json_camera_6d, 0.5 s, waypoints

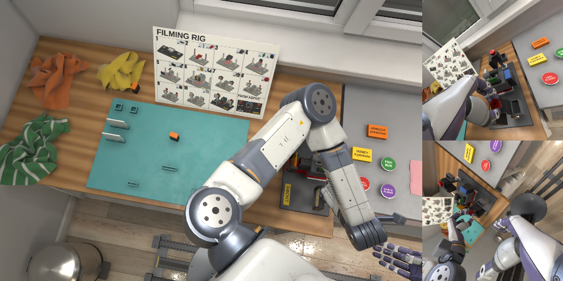R 458 282 812, -94 -33 7, 4 8 100, 96, tips 15 -12 123, 21 106 124, 4 106 125, -13 107 122, -28 104 102. L 365 171 959, 3 30 95, 12 95 -30, 16, tips 14 -31 124, 24 -63 125, 6 -62 125, -10 -43 56, -22 -42 51. Base. Camera 1139, 0 -31 -95
{"right": {"position": [0.458, 0.282, 0.812], "rotation": [0.331, -0.942, 0.060, 0.044, 0.079, 0.996], "gripper": 0.096, "thumb": [0.015, -0.012, 0.123], "index": [0.021, 0.106, 0.124], "middle": [0.004, 0.106, 0.125], "ring": [-0.013, 0.107, 0.122], "little": [-0.028, 0.104, 0.102]}, "left": {"position": [0.365, 0.171, 0.959], "rotation": [0.992, -0.127, 0.011, 0.125, 0.947, -0.297], "gripper": 0.016, "thumb": [0.014, -0.031, 0.124], "index": [0.024, -0.063, 0.125], "middle": [0.006, -0.062, 0.125], "ring": [-0.010, -0.043, 0.056], "little": [-0.022, -0.042, 0.051]}, "base": [0.000, 0.000, 0.000]}

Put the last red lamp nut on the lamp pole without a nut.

{"right": {"position": [0.458, 0.282, 0.812], "rotation": [0.331, -0.942, 0.060, 0.044, 0.079, 0.996], "gripper": 0.096, "thumb": [0.015, -0.012, 0.123], "index": [0.021, 0.106, 0.124], "middle": [0.004, 0.106, 0.125], "ring": [-0.013, 0.107, 0.122], "little": [-0.028, 0.104, 0.102]}, "left": {"position": [0.365, 0.174, 0.967], "rotation": [0.992, -0.123, 0.020, 0.123, 0.944, -0.305], "gripper": 0.002, "thumb": [0.016, -0.048, 0.119], "index": [0.022, -0.052, 0.122], "middle": [0.006, -0.054, 0.122], "ring": [-0.010, -0.043, 0.056], "little": [-0.021, -0.041, 0.051]}, "base": [0.000, 0.001, 0.000]}
